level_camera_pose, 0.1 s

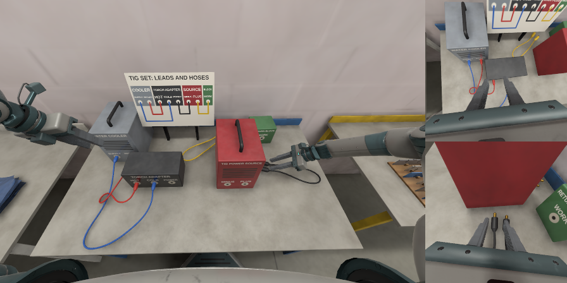R 330 749 461, -66 73 16, 23 0 97, 42. L -417 429 348, 16 92 35, 98 -18 3, 42. Base. Head 0 50. Camera 1649, 0 77 64, 100 0 0
R582687365434573516523500597042 L396607337516592535598482503042 B500500500 E500500

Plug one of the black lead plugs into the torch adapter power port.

R580690365432572514520500598042
